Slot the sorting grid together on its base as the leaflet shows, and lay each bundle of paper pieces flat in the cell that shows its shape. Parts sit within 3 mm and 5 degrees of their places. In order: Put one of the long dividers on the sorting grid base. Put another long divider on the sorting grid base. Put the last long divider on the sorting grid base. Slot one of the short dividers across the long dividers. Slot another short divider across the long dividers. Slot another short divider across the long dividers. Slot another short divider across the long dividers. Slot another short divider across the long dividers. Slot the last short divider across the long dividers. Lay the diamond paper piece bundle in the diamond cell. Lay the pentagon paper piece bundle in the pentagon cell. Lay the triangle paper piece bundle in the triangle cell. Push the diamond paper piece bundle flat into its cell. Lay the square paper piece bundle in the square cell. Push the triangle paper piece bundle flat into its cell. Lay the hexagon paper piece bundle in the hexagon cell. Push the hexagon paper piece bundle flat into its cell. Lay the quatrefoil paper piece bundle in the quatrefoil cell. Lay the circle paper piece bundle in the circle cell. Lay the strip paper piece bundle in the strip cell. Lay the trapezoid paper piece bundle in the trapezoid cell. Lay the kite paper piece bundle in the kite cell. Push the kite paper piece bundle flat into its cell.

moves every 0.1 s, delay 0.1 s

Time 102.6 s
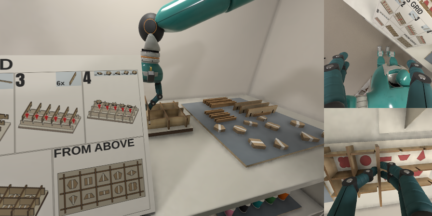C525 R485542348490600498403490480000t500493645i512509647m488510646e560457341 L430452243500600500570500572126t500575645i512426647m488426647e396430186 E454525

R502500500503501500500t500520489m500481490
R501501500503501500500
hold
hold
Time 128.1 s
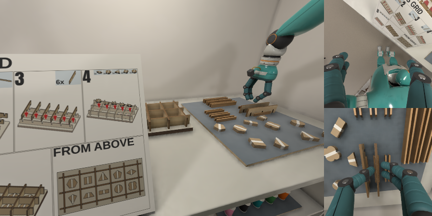C525 R605548376498600507473493596013t500484646i512514647m488515646e609446310 L431454239500600500569500572126t500575645i512426647m488426647e398431182 E454525

R499506499
R500502500500501500500
hold
hold
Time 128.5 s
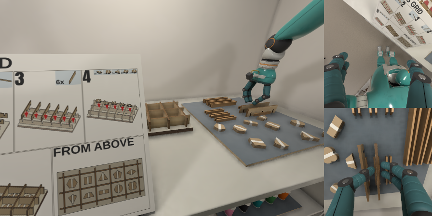C525 R605551375498600507474492596013t500484646i512514647m488515646e608447312 L431454239500600500569500572126t500575645i512426647m488426647e398431182 E454525

R499504499
R498508499
R498509499
R499508500
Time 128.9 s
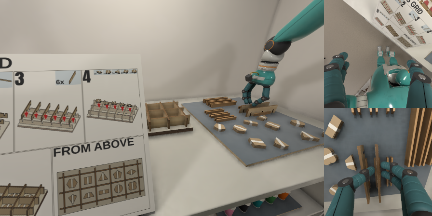C525 R605553375498600507474493596013t500484646i512514647m488515646e607447313 L431454239500600500569500572126t500575645i512426647m488426647e398431182 E454525

R499506500
R500505500
R500504500
R499503500
